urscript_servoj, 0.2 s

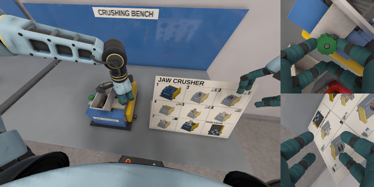R joints 144 81 -109 121 116 -115 15, 331 -333 314, 0 -1 -100, 87 49 0, 36, tips 19 -26 131, 19 26 131, -19 26 131, -19 -26 131. L joints -49 145 60 122 -63 71 109, 369 102 182, 0 1 -100, 81 58 0, 22, tips 18 18 130, 19 -20 130, -19 -6 126, -19 5 126. Torso joints 636. Camera 127 6 548, 60 5 -80, 9 -100 0
servoj([2.5141, 1.4103, -1.8953, 2.1118, 2.0254, -2.0107, 0.2604]) # right
rq_move(172) # right
set_thumb([0.019, -0.026, 0.131]) # right
set_index([0.019, 0.026, 0.131]) # right
set_middle([-0.019, 0.026, 0.131]) # right
set_ring([-0.019, -0.026, 0.131]) # right
servoj([-0.8553, 2.5291, 1.0474, 2.1262, -1.1008, 1.2431, 1.9010]) # left
rq_move(204) # left
set_thumb([0.018, 0.018, 0.130]) # left
set_index([0.019, -0.020, 0.130]) # left
set_middle([-0.019, -0.006, 0.126]) # left
set_ring([-0.019, 0.005, 0.126]) # left
set_torso([0.636])

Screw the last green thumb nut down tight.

rq_move(171) # right
set_thumb([0.019, -0.026, 0.132]) # right
servoj([-0.8861, 2.5213, 1.0885, 2.1376, -1.1209, 1.2665, 1.6185]) # left
rq_move(237) # left
set_thumb([0.019, 0.010, 0.127]) # left
set_index([0.019, -0.005, 0.125]) # left
set_middle([-0.019, -0.005, 0.125]) # left
set_ring([-0.019, 0.004, 0.125]) # left
